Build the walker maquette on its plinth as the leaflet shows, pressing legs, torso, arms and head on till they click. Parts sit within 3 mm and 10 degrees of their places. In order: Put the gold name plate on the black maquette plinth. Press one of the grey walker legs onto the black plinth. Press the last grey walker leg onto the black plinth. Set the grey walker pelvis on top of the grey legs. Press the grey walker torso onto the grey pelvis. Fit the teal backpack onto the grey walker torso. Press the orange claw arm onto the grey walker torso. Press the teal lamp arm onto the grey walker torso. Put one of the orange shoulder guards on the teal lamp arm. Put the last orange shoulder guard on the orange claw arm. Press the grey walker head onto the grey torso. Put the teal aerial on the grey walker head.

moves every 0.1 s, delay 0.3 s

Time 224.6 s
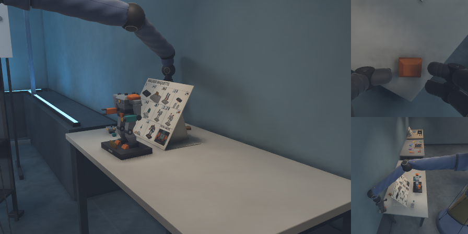C513 R488602719497600501411496544049t500463660i515535662m485535661e450470626

R497517499
R499512498
R499505498501500500500
hold
hold
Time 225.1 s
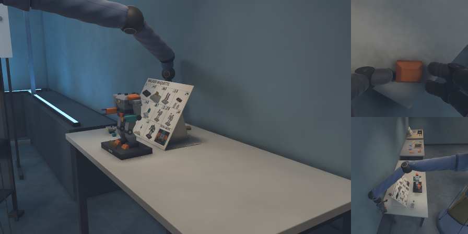C513 R487607720496600501409496542049t500463660i515535662m485535661e448473628

hold
R498499500
R497500501t500504498i500496498m500496499
R497500500t500505498i500495498m500495499
Rt500504499
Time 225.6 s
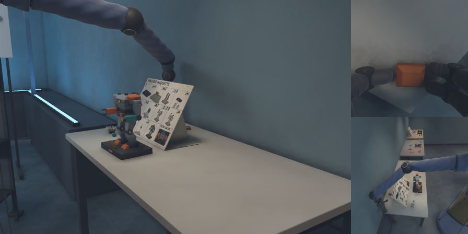C513 R487609719496600502409496542049t500464660i515535662m485535661e448474628

Rt500504500i500495500m500495500
R499498499t500506500i500495500m500495500
Rt500501500i500499500m500499500
Rt500502499i500499499m500499499
Rt500504498i500497498m500497498
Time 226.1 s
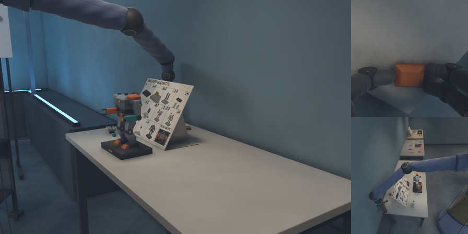C513 R487610720496600502409496542040t500468658i515531660m485530660e447474629

Rt500507498i500495498m500495498
Rt500506498m500495498
Rt500506498m500495498
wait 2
R499495498
R499491497
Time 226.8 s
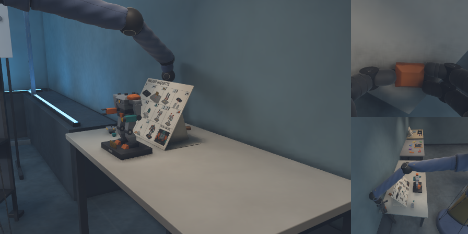C513 R487610720496600502409496542037t500470658i515530660m485530660e447475629

R499487498
R498486499
R499487499
R500490499
Re496500510
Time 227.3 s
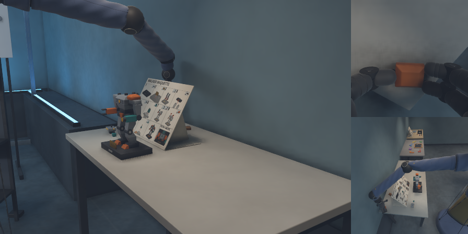C513 R487607720496600502409496542037t500470658i515530660m485530660e448473627

hold
hold
hold
R498486499500499500500
R496473499500496500500
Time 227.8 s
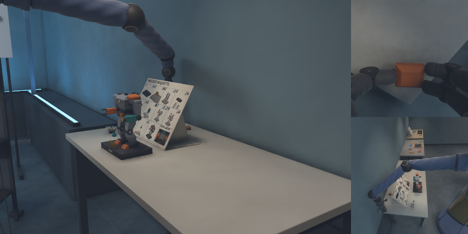C513 R487604720496600502409496542037t500470658i515530660m485530660e449471627

R492459498500494500500
R486451497500492500500
R479447494500492500500
R473448491499491500500
R468454486499491500500e508480481
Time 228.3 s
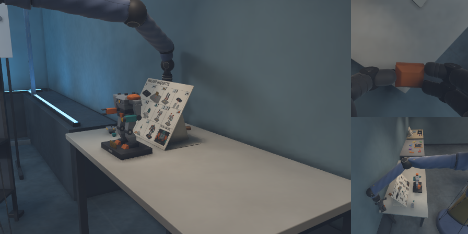C513 R485592719496600502407496536037t500470658i515530660m485530660e452465623

R464459483499491501500
R459466481499491501500
R453472480499491501500
R450477479499491501500
R449480480499491501500
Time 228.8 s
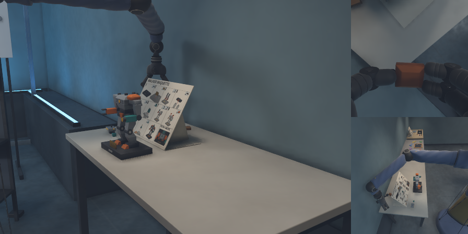C513 R470568713497600502402497520037t500470658i515530660m485530660e458453609

R448483479499491501500
R446485479499491501500
R447489478499491501500e502495493
R446492478499491501500
R447493477499491502500
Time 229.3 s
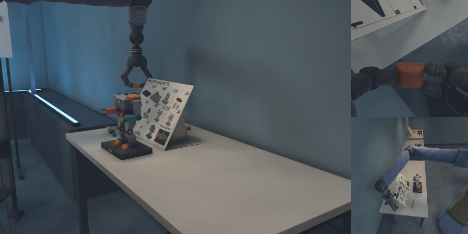C513 R444557702498600501400498504037t500470658i515530660m485530660e461450597

R450492474499491502500
R458492465499491501500
R468492457499492501500
R476492450499491501500
R482492447499491501500
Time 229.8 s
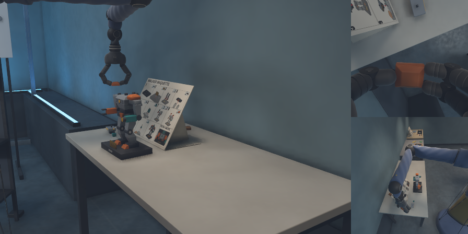C513 R418553690498600501401498487037t500470658i515530660m485530660e462449593

R490493445499491501500
R498493444499491501500
R503494442498491501500
R506495442498491501500
R508496442499492501500
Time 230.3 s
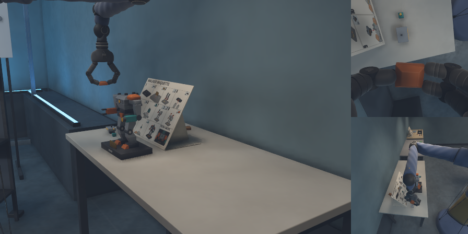C513 R409549663498600500404498471037t500470658i515530660m485530660e464448574

R509496443499492501500
R511496445499491500500
R513496448499491500500
R515495448500491500500e477497433
R516494446500492500500e472499429
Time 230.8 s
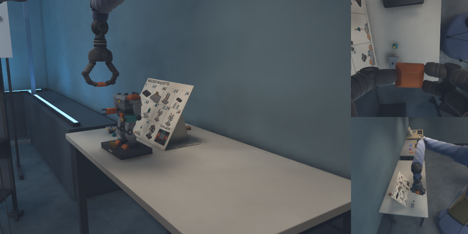C513 R413547632497600499410497456037t500470658i515530660m485530660e461445541

R519493446500493500500e468496431
R524494450499495500500e468495440
R533497464e474496456
R539503480
R534506495499500500500e497487496
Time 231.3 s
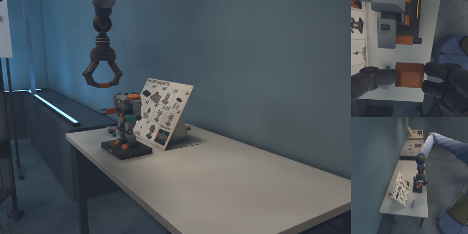C513 R423545604497600499418497443037t500470658i515530660m485530660e448442506

R522508504e504484507
R510505506e505488509
hold
hold
hold
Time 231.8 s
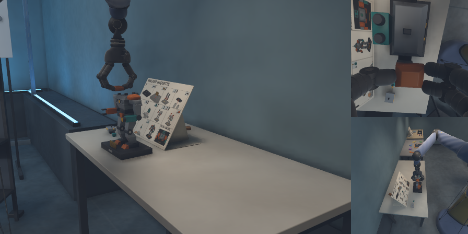C513 R439548597496600498418495442037t500470658i515530660m485530660e442436494

hold
hold
R499499502
R499499502
hold
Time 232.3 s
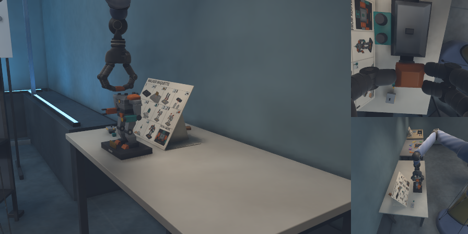C513 R439548597497600498418496442037t500470658i515530660m485530660e442436495

R499499500
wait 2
R500502502501500502500e500496502
R500504503501501503500e501492503
R500502502
hold
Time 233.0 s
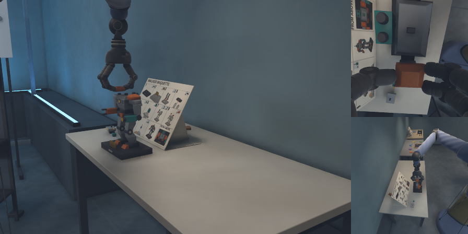C513 R440548598496600498418496442037t500470658i515530660m485530660e443436496

hold
hold
hold
hold
R498499500
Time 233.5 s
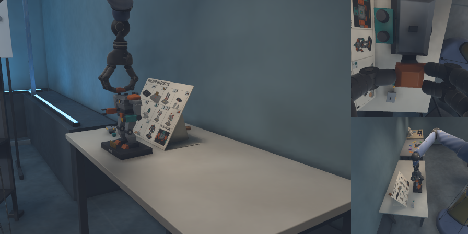C513 R440549599494600499418494443037t500470658i515530660m485530660e443434497

R498499499
hold
R499499500500500501500
hold
R499499500500500500500
R499501501
R499504502e502493504
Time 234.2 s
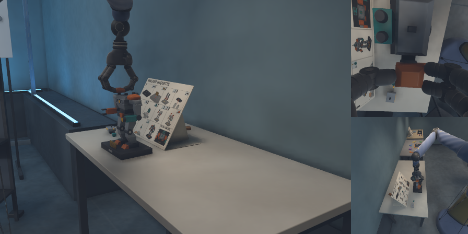C513 R440550598493600499418494443037t500470658i515530660m485530660e443433496

R499507501e503489508
R499508500e502490505
R499505500e502494505
hold
R499500500
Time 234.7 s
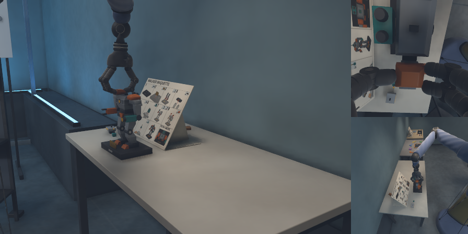C513 R440552599493600499418494443037t500470658i515530660m485530660e444431498

hold
Rt500507498i500493498m500494499
R499499500t500512496i500489496m500489497e500496502
Rt500511496i500490496m500490497e500494502
Rt500504499i500497499m500497499
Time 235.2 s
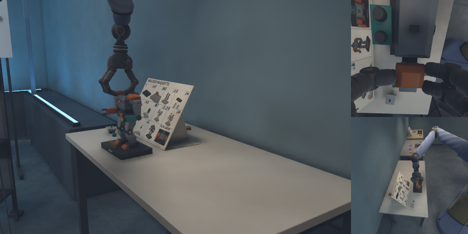C513 R440553599494600499418494443037t500470658i515530660m485530660e444429499

Rt500499500i500501500m500501500
R499499500t500497500i500503500m500503500
Rt500496500i500504500m500504500
Rt500496501i500504502m500504501
hold
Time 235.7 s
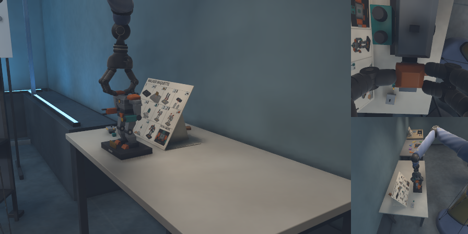C513 R440553599494600499418494443038t500470658i515530660m485530660e444428499

Rt500497501
Rt500498502
Rt500498501
Rt500499501
hold
hold
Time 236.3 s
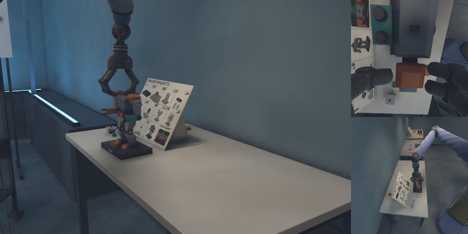C513 R440553599493600499418494443049t500463660i515535661m485535661e444428499

R498487501e499487502
R496478504e499480504
R485483516e507491516
R475495530e517507529
R469505540e523517540
R466511542500501500500
R462515542499502500500
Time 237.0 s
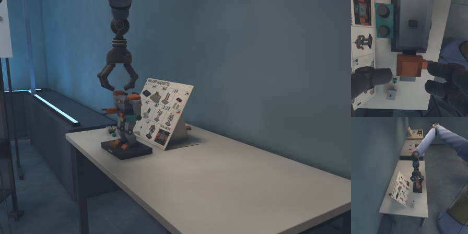C513 R437547602494600499418494443049t500463660i515535661m485535661e445423502

R460515540499503499500
R463516539500503499500
R469516539500503500500
R477522539500503500500
R484531539500503499500
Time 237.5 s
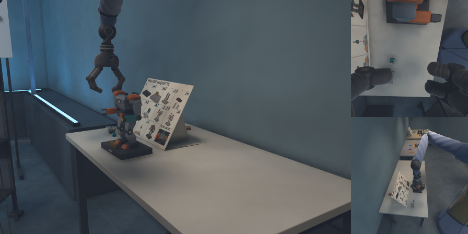C513 R419554623494600498416494445049t500463660i515535661m485535661e457434529

R493538535500503499500
R502542530501503499500
R508545524501503499500
R512544519501503499500
R515542515501503499500
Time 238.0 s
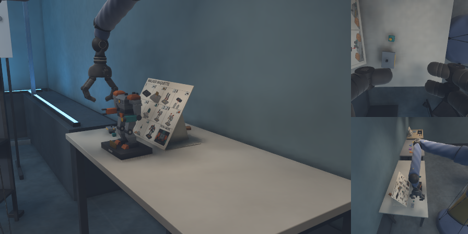C513 R409569644495600497413494450049t500463660i515535661m485535661e463448559

R515536511501502499500
R512525507501502499500
R508514504
R504505501
hold
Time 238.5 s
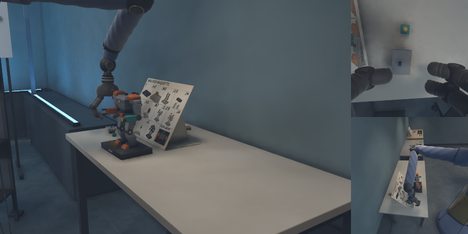C513 R415592655495600497411495455049t500463660i515535661m485535661e463458572

hold
R499498499
hold
hold
hold
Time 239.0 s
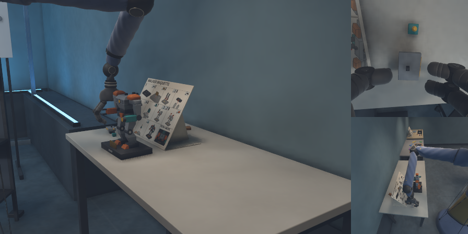C513 R418597657496600498410495456049t500463660i515535661m485535661e463459573

R500498499
hold
R499498499
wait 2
R498506498
R498514497501499499500e500501504
R498518498
R499516500
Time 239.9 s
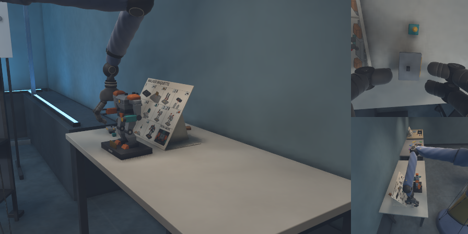C513 R418596656496600498410496456049t500463660i515535661m485535661e463459573

R499513499
R499508499
hold
hold
hold
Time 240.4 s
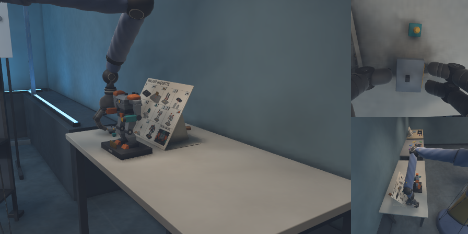C513 R418605656497600498411496455049t500463660i515535661m485535661e463461576

hold
Rt500504499i500496499m500496499
Rt500505499i500495499m500495499
hold
Ri500496499m500495500
Rt500506500i500494500m500495500
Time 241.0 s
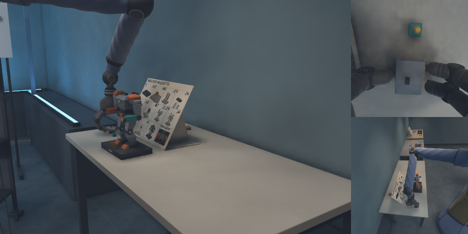C513 R418606656497600498411497455046t500465660i515534661m485533661e463461576

Ri500494500m500495500
Rt500500499i500499500m500499500
Rt500505497i500496498m500495498
Rt500512494i500491495m500490495
Rt500517492i500487494m500486494
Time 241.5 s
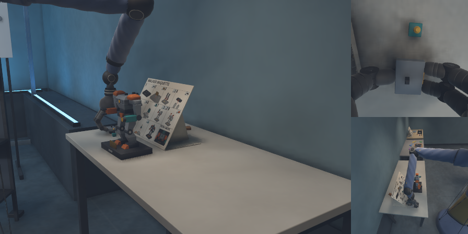C513 R418606656497600499411497455036t500470660i515528661m485528661e463461576

hold
Rt500516493i500487495m500486495
R499495499
R499492499
R499488500
